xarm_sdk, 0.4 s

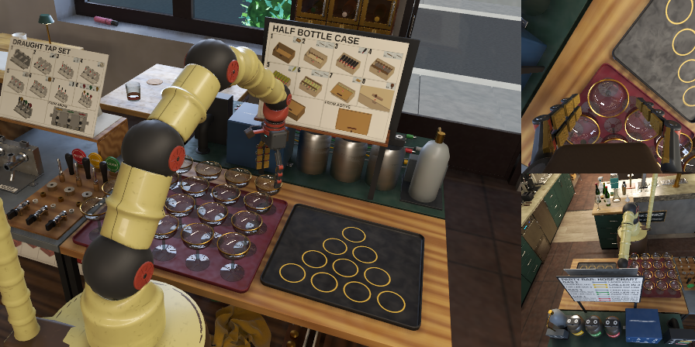R 704 -176 145, 0 0 -100, -82 -57 0, 110. Camera -522 -349 944, 83 14 -54, 21 -98 7
arm.set_servo_cartesian([703.7, -175.6, 144.6, -179.8, 0.0, -55.6])
arm.set_gripper_position(708)

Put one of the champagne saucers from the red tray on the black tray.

arm.set_servo_cartesian([703.5, -175.8, 123.4, -179.8, -0.1, -55.6])
arm.set_gripper_position(644)
